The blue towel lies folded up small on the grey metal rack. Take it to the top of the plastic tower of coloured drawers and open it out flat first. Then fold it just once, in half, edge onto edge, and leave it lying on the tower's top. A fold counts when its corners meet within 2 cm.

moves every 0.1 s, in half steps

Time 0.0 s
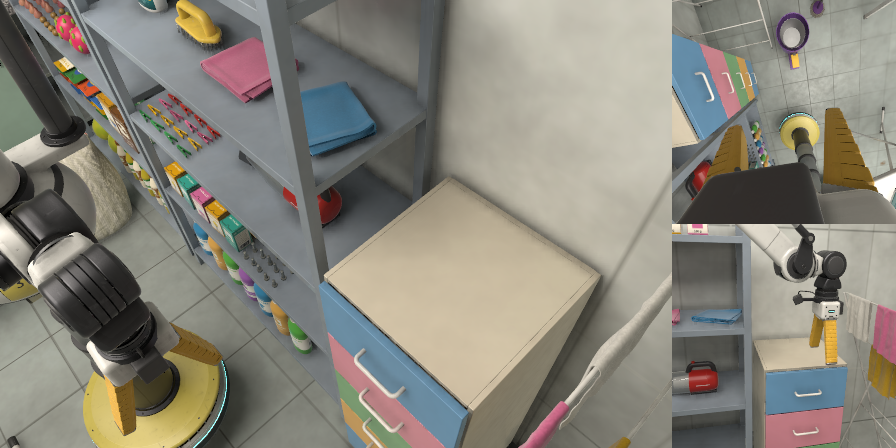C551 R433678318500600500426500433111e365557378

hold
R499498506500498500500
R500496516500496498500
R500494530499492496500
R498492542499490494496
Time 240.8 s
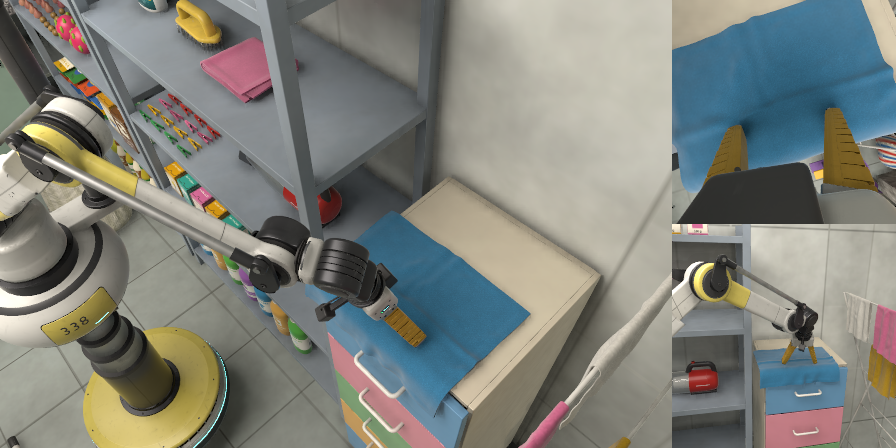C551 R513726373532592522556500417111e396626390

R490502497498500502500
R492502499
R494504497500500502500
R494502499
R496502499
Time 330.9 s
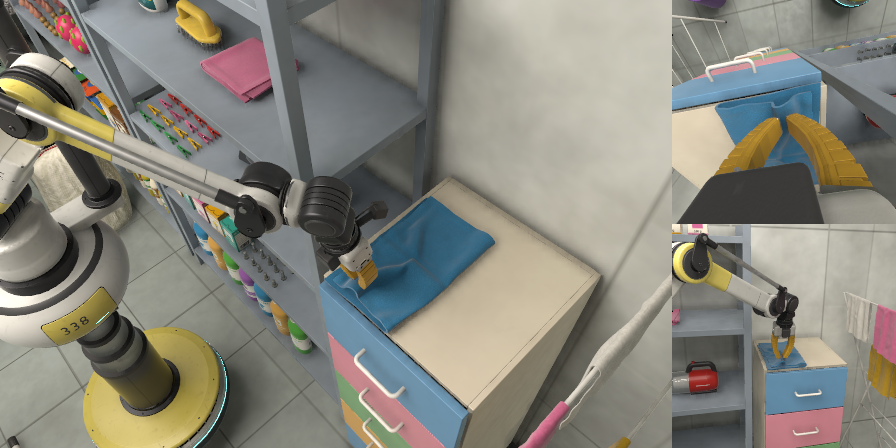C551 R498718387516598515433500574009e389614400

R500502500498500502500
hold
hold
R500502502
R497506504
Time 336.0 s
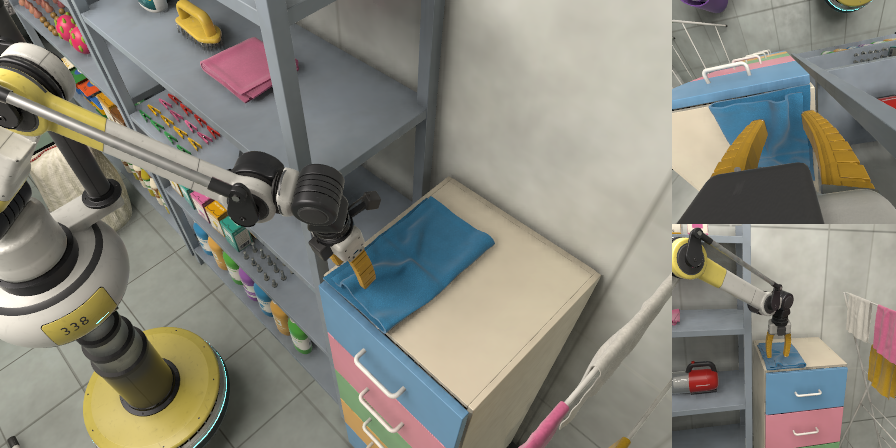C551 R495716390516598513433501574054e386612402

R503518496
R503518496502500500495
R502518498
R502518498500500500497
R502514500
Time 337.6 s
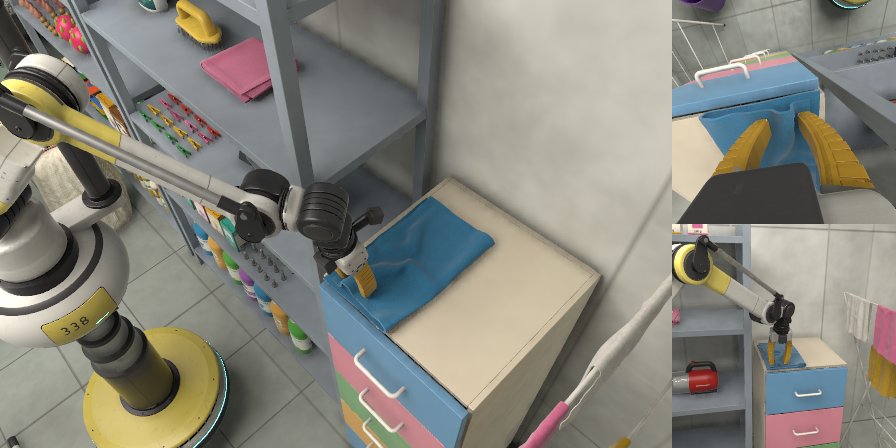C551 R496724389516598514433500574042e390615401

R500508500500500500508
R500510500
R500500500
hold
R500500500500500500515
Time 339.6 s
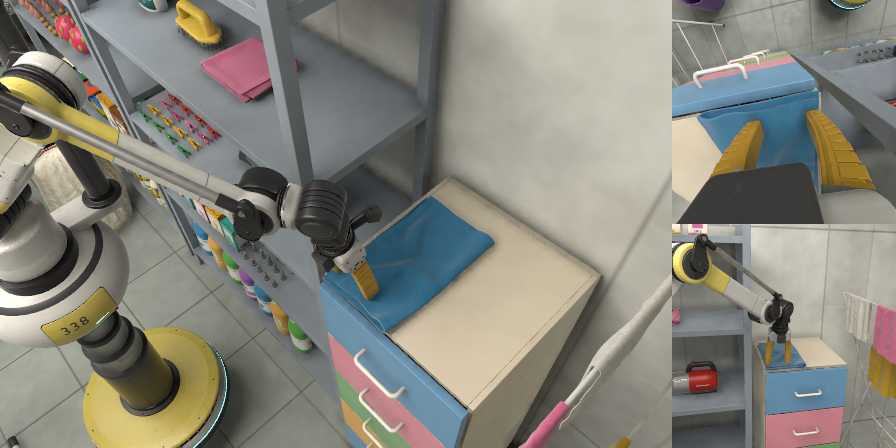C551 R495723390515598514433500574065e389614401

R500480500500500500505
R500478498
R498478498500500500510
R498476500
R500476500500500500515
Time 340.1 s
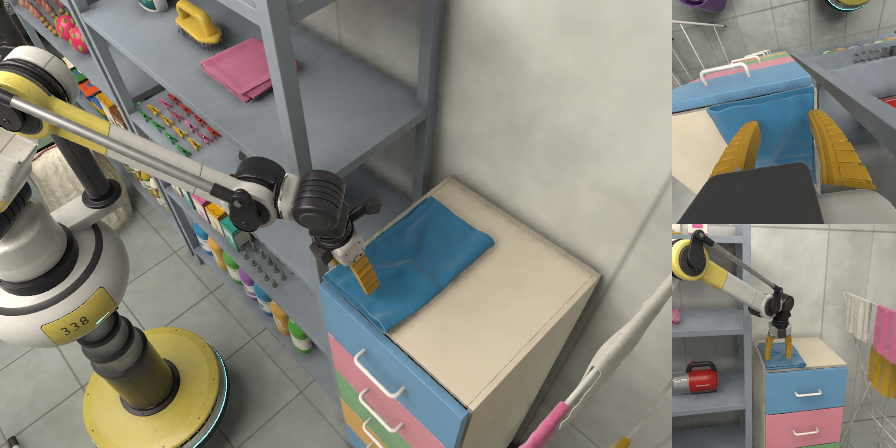C551 R495717390515598514433500574080e387612402

R500476500
R498478500
R498482500
R498488500
R500494498
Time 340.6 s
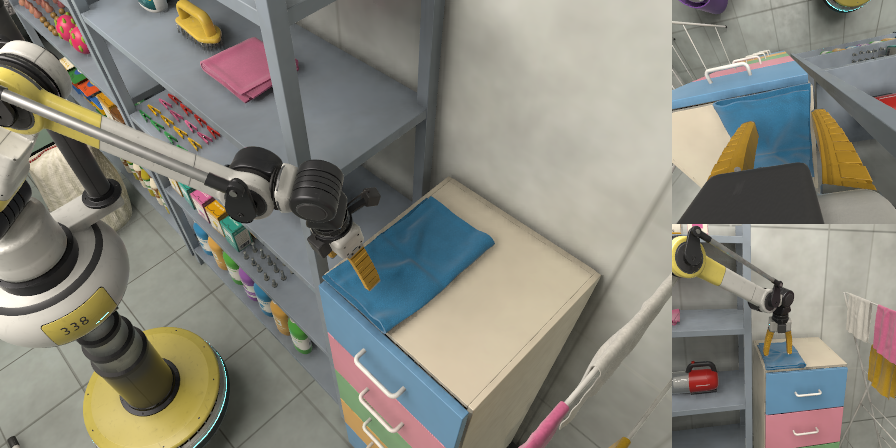C551 R495713390515598514433500574081e385610402

R500498498500500500505
R500500500
hold
hold
R500500500500500500497
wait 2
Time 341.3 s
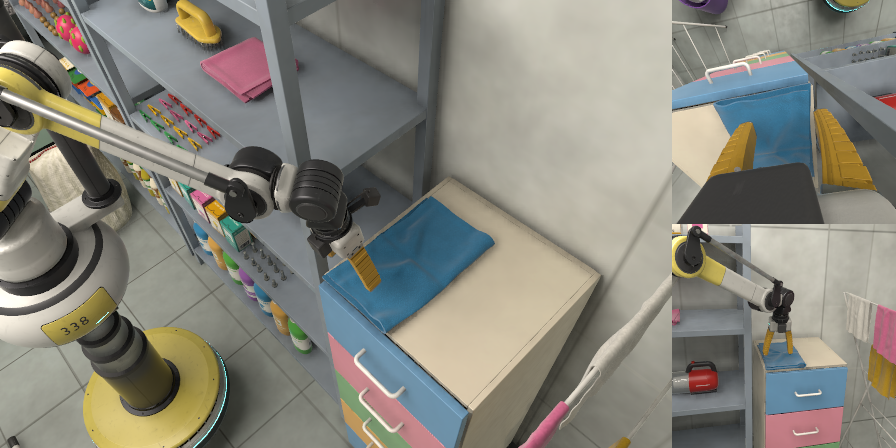C551 R495712390515598514433500574086e385610402

R505498505502500498507
R515496508505500497500
R524496513507500493500
R532496518507500491500
R539496525510500489500
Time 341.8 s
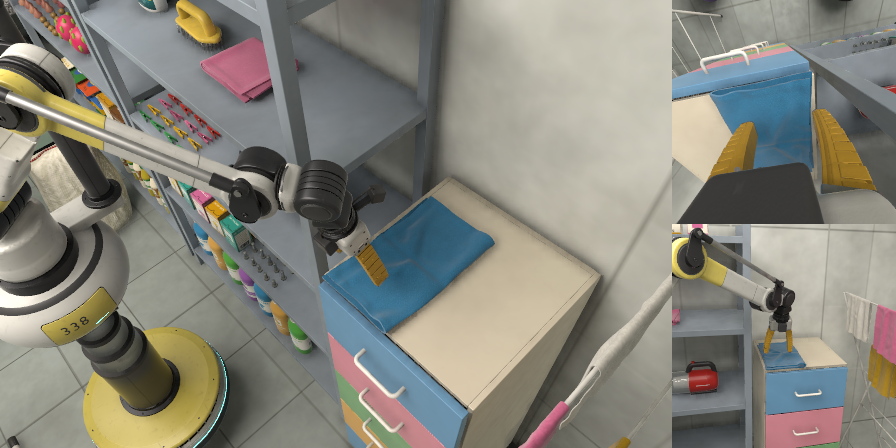C551 R500712393519596518433500574083e386612402

R543496528512498487497
R545496528512498485507
R546496530514500484500
R546498530514500484500
R547500529514498486500
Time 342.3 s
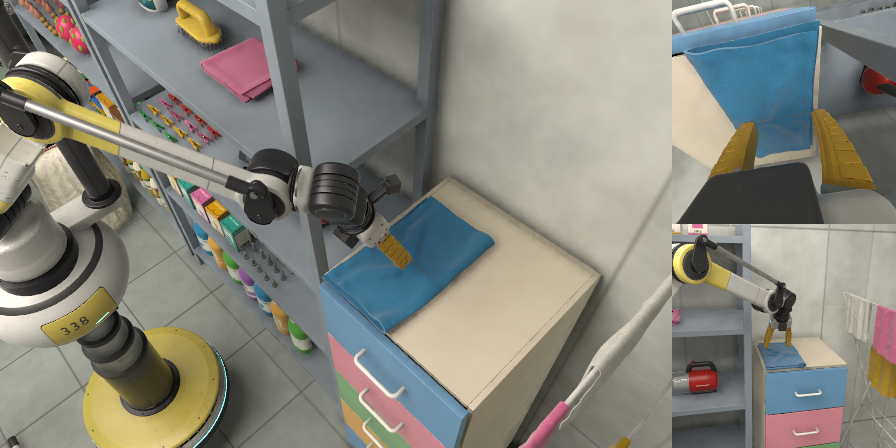C551 R512711400531591528432500574081e390616402

R548502531514498486500
R550506533514500484500
R548510535514500484500
R548516537514498484500
R542522534514498486500
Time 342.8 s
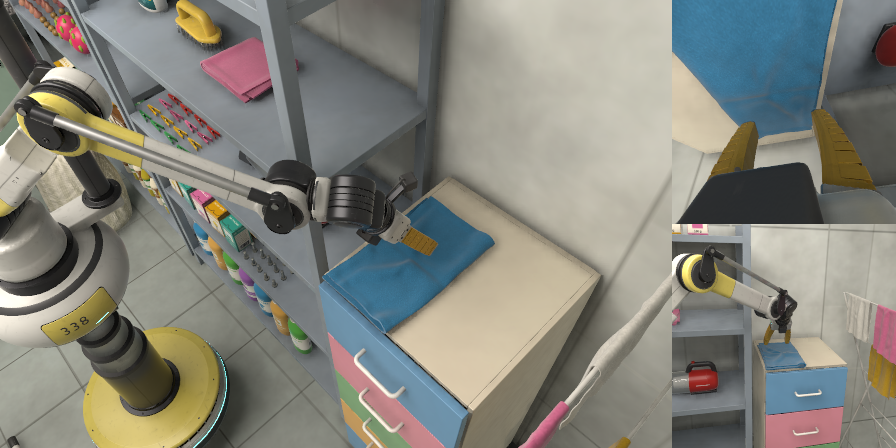C551 R525713409542582540431500573081e396623402

R535526527512498485500
R524528517510500489500
R513528510505500495500
R507526505502500498500
R504522503
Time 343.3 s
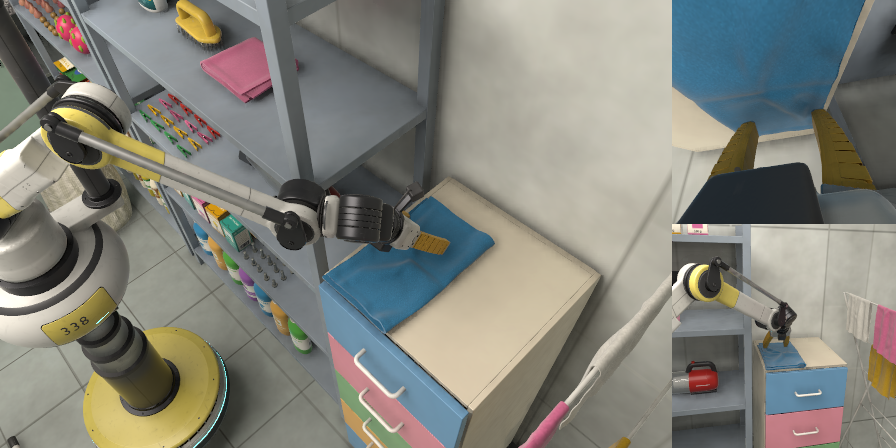C551 R531720414547575545431500572081e401629401

R502512500
R500504500
hold
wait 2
R500500500
R500502500
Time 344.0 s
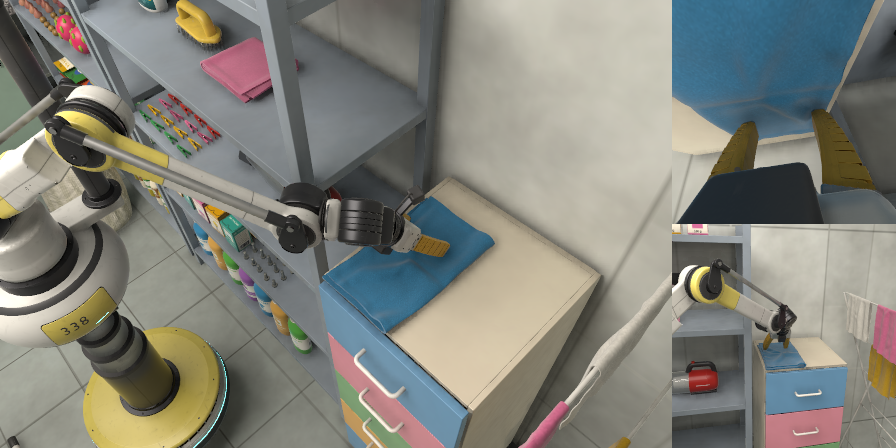C551 R531722414547576545431500572081e402630401

hold
R500502500
R500502500
hold
R504502501
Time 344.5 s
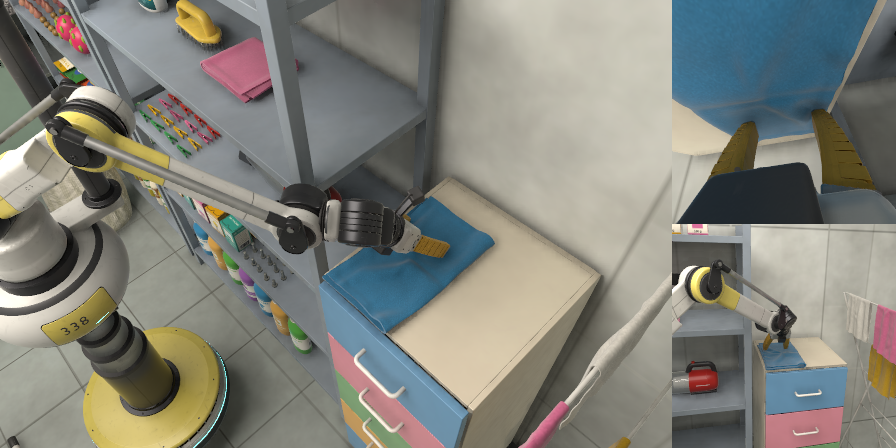C551 R531722414547576545431500572081e402630401

R506504503
R510504503
R512502504
R512502502
R512502502
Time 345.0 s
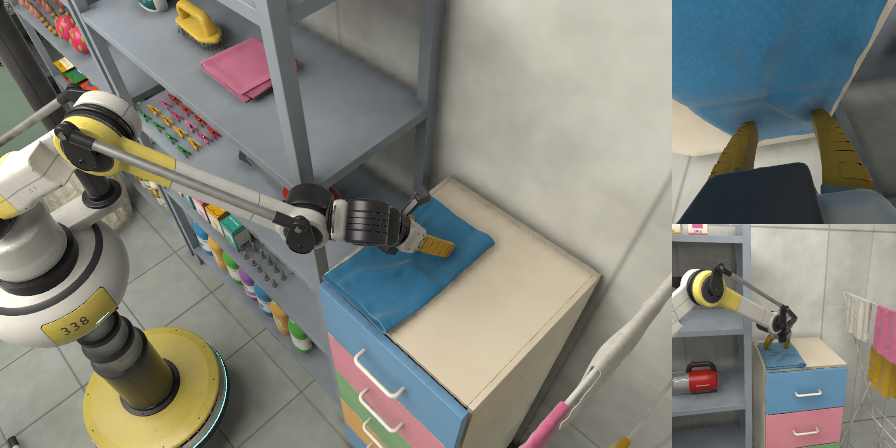C551 R534723415547576545431500572081e403633402

R512502504
R512504504
R510504503
R506502501
R502502500
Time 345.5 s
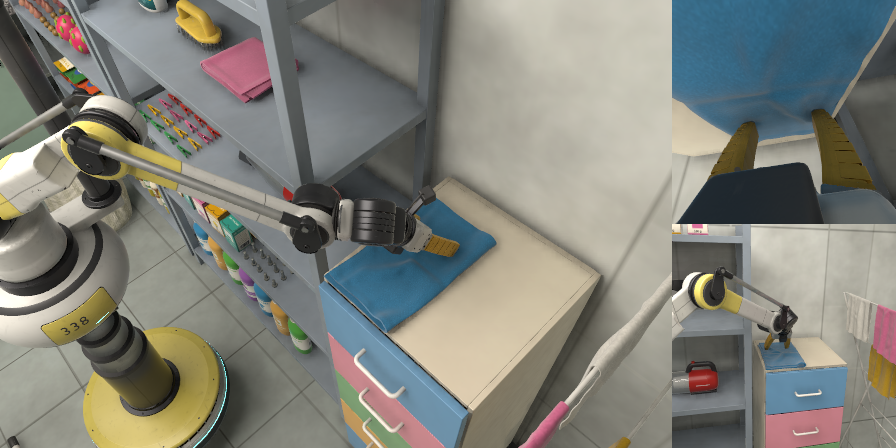C551 R536724415547576545431500572081e405635402

hold
hold
hold
R500496500
R500490500
R500482500
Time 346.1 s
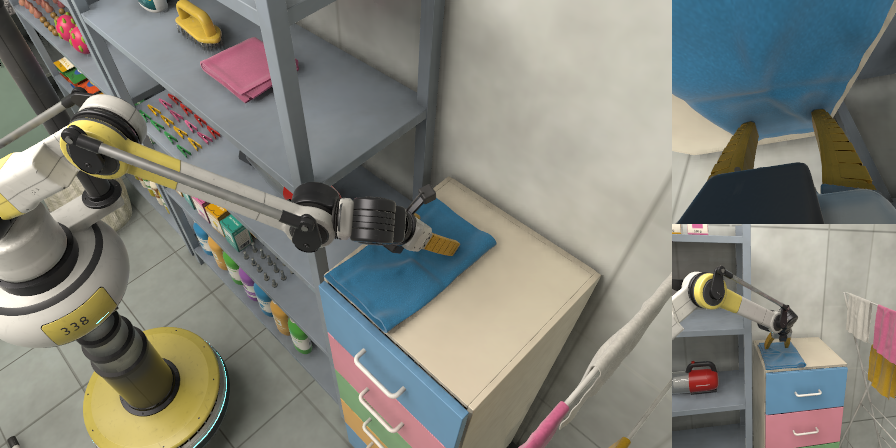C551 R536722415547576545431500572081e404635402

R500476500500500500514
R500472500500500500504
R498474500500500498509
R496474497
R497474495500500500512
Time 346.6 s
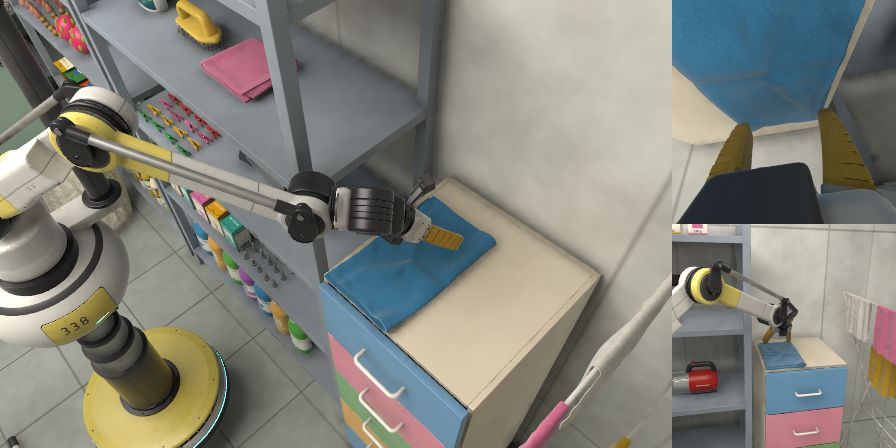C551 R535715415548575545431500572090e402631402

R495474493
R493476493500500500513
R493482495
R495486495
hold
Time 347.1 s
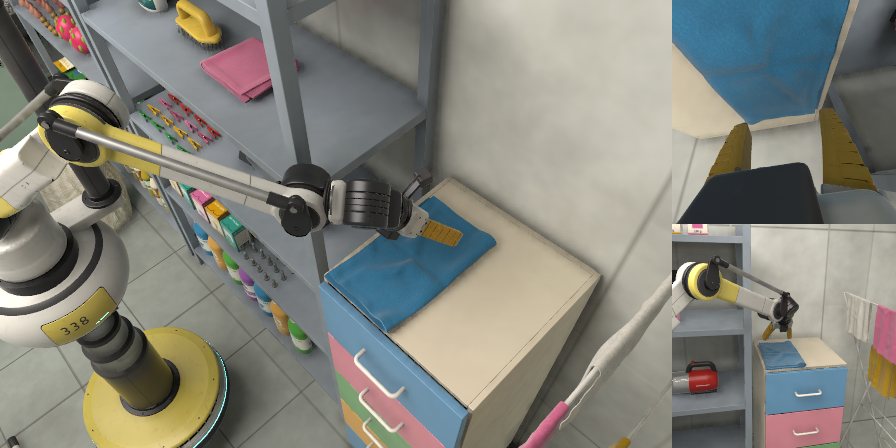C551 R534710413548575545431500572098e400628402

hold
hold
R498504500500500500503
R496510499500500500494
R496518499
R496524499500500500491
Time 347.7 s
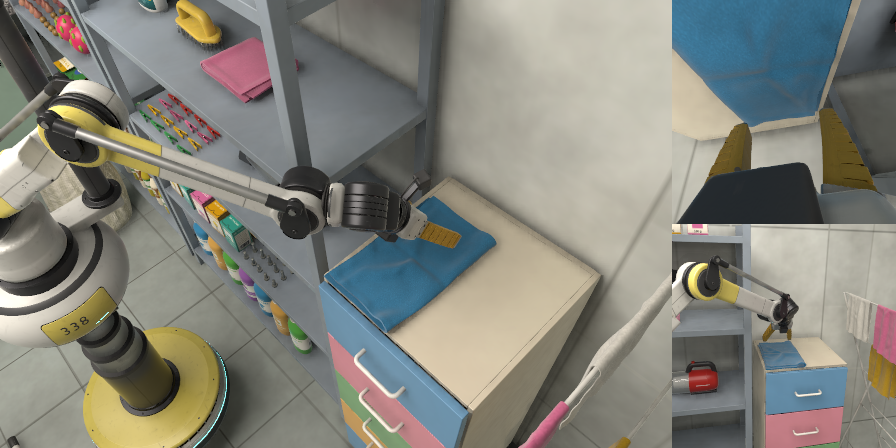C551 R533712413548575545431500572098e400628402

R496526497
R494526497500500500496
R496524499
R500524500
R500524500500498502500
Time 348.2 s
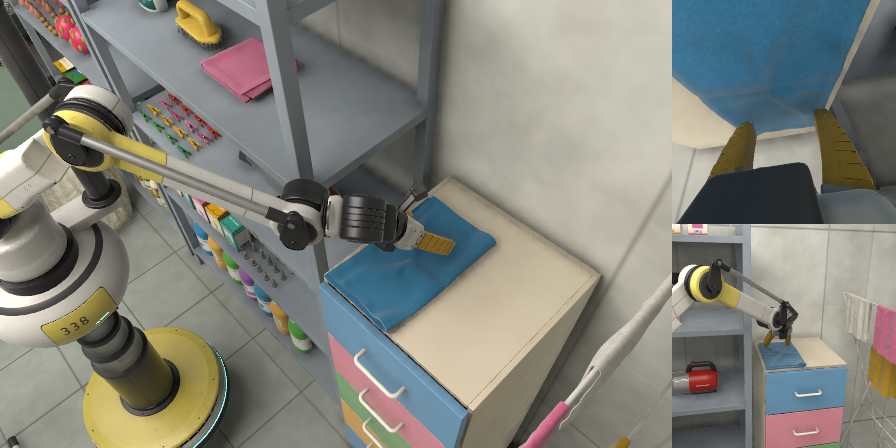C551 R532719413548575545431500572086e401630401

R500524500
R500518500
R500514500500500500503
hold
R500502500500500500497
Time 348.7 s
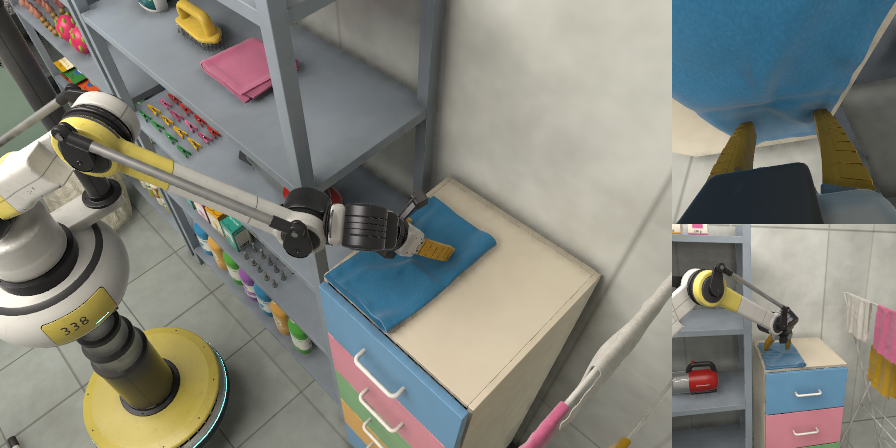C551 R532723413547575546430500572086e403632401

hold
hold
hold
hold
hold
R500502500
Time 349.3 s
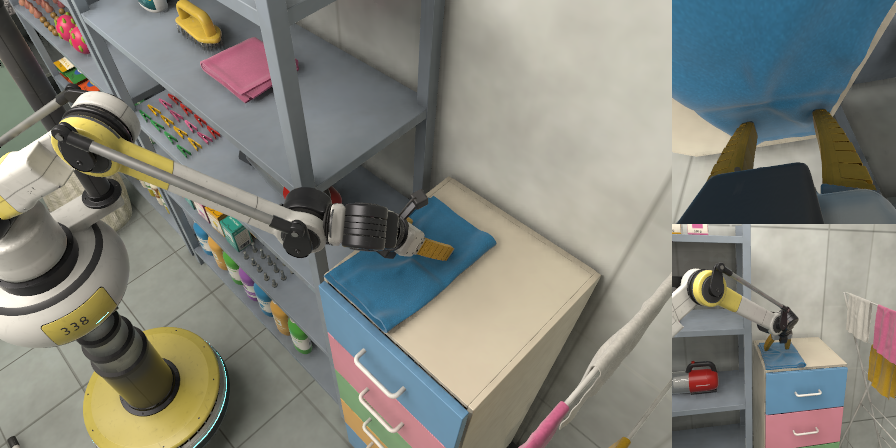C551 R532723413547575546430500572083e403632401

R500504500
R500506500
R500506500
hold
R500504500
hold
R500502500
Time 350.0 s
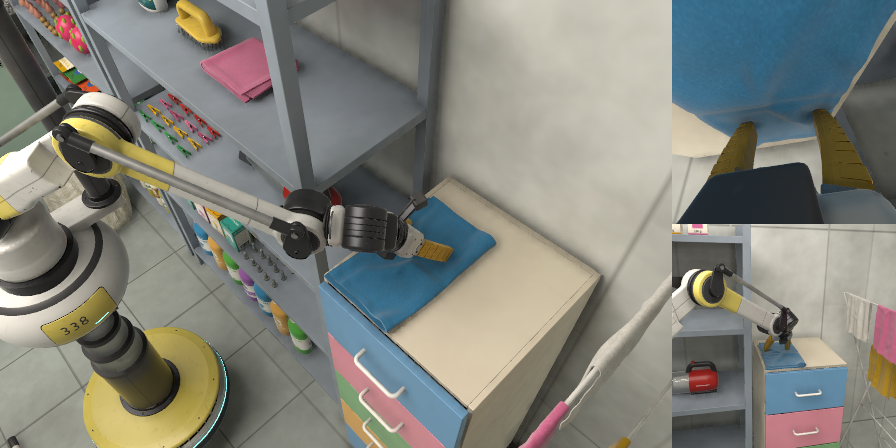C551 R532724413547575546430500572084e403633401

hold
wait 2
R504502501
R506502501
R508502503
R510504503
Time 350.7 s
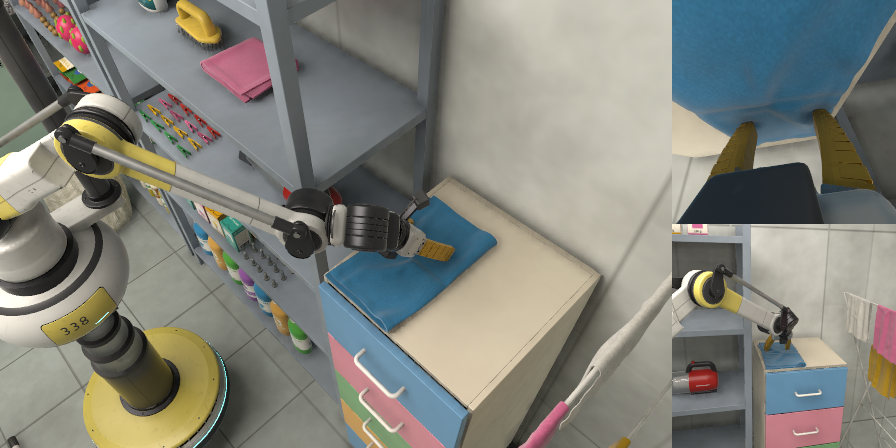C551 R533724413547575546430500572083e404633401

R512504504
R514502502
R514502502
R512504502
R510504503
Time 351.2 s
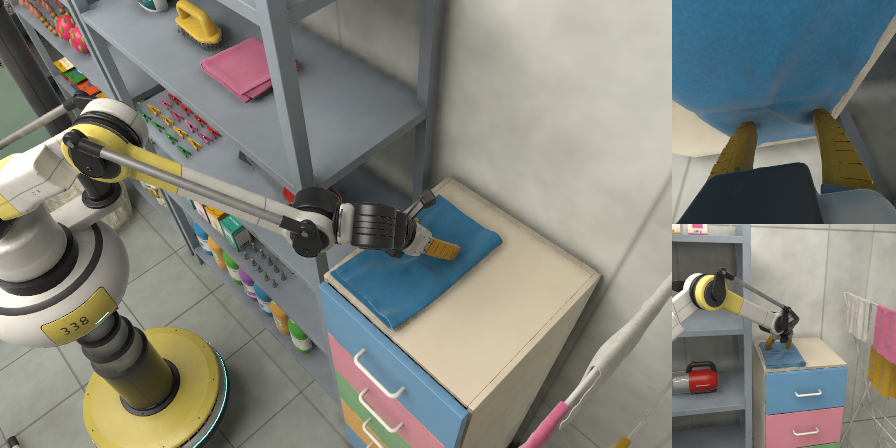C551 R536724414547575546430500572083e405636401

R510502503
R510504501
R508504501
hold
hold
hold
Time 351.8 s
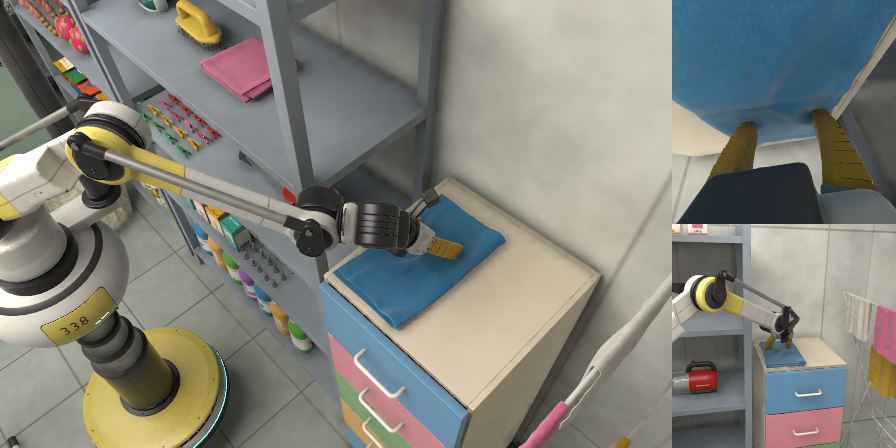C551 R537724414547575546430500572083e406637401

R502494500
R502488500
R502480500
R500472498500500500507
R496462497500502500500
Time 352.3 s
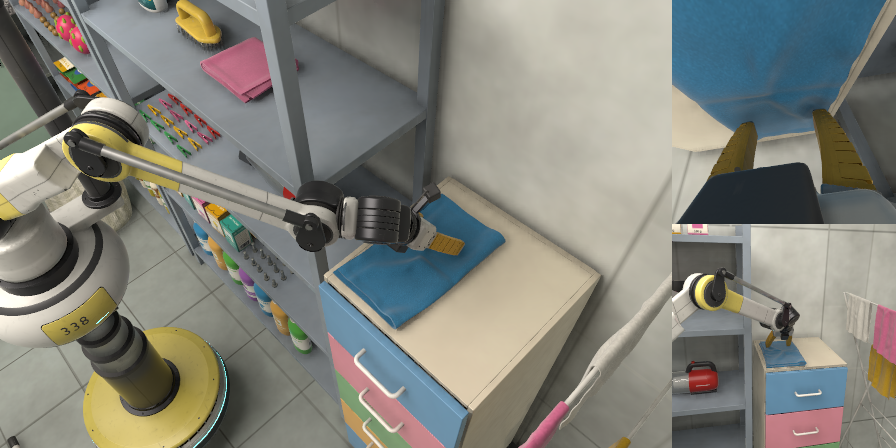C551 R538720414547576546430500572083e405635401

R491456493500502500516
R482448487500504500500
R473444478500504498508
R466444471
R464446469500502500503
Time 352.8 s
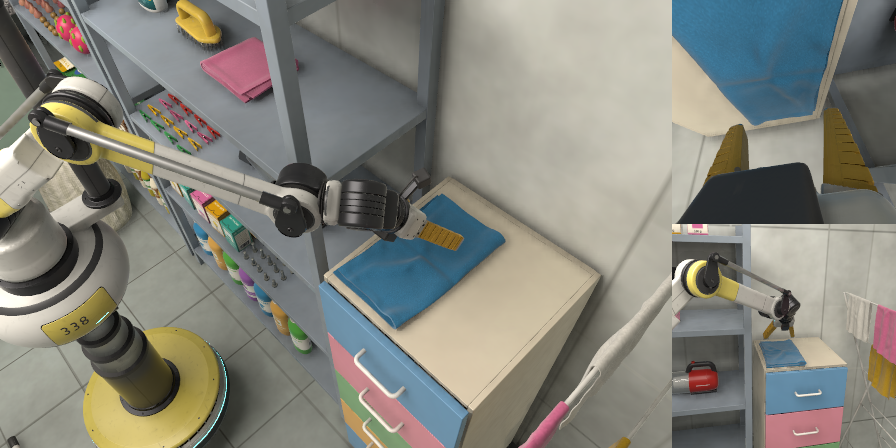C551 R532706410549575544432500574108e397624401

R464452471
R464454471500504500500
R462456471
R462458469502502500500
R460460466
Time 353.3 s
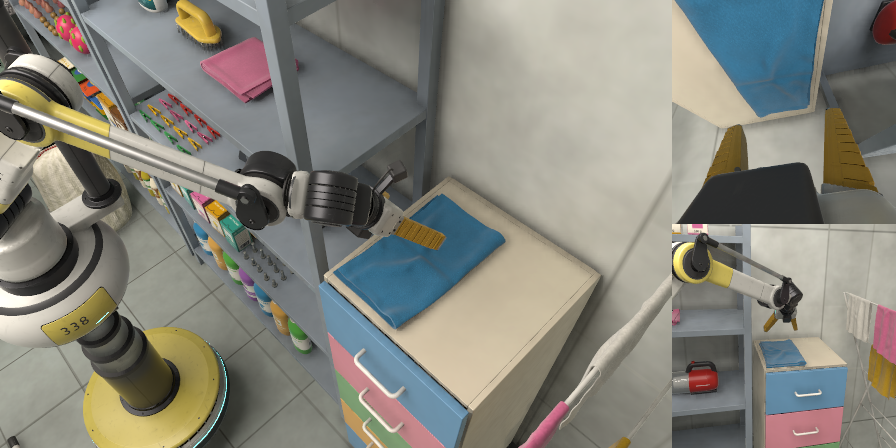C551 R522694402550575543434500576111e387613399

R460462466502502500500
R458462464
R456464464
R460470466500502498500
R466474471
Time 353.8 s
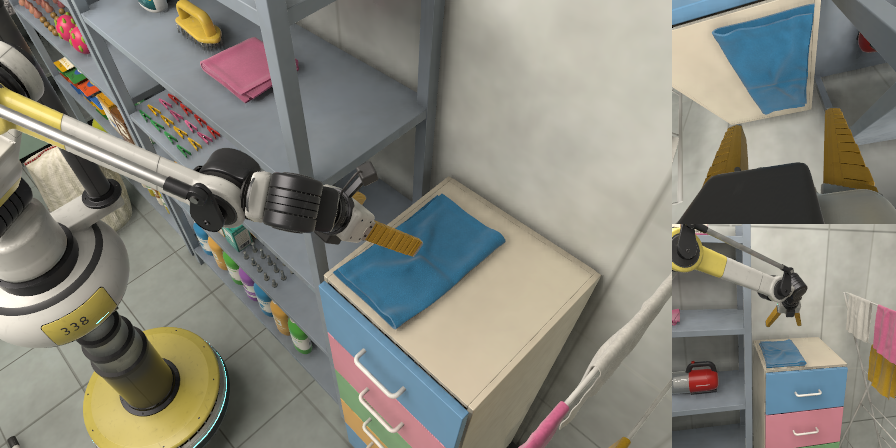C551 R511684392551574543436500577111e377605397

R471480476
R477484477
R482490483
R485492490
R493496495
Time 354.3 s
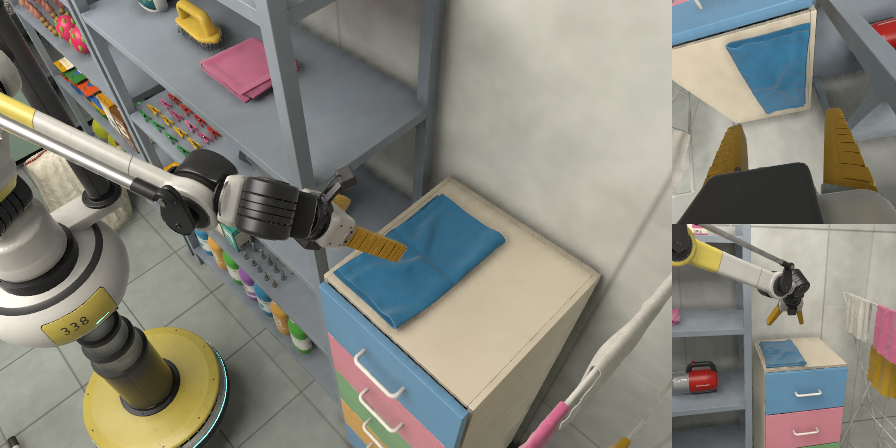C551 R504680387552574543436500577111e372602397

hold
hold
R500500500
hold
hold
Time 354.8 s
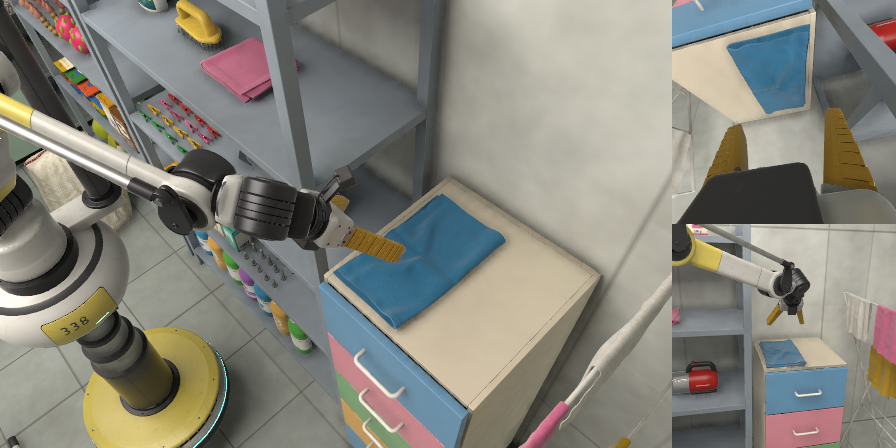C551 R504680387552574543436500577111e372602397

hold
hold
hold
hold
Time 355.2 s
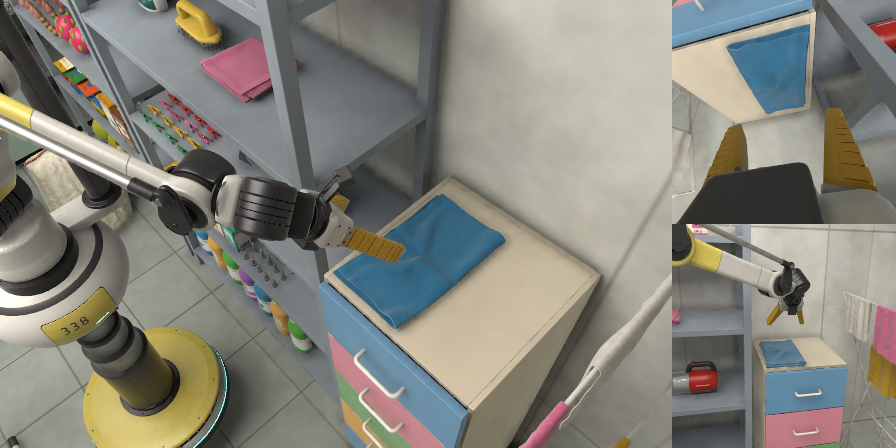C551 R504680387552574543436500577111e372602397

hold
hold
hold
hold
hold
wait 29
done
